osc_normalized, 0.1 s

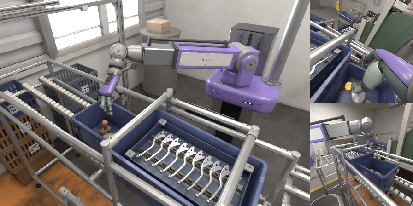R 596 -330 1094, 0 26 -97, 100 1 0, 69, tips 15 6 122, 24 90 123, 7 90 123, -8 31 78, -18 32 70. Camera 1078 197 1603, -68 -46 -57, -57 82 0

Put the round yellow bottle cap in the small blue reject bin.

done
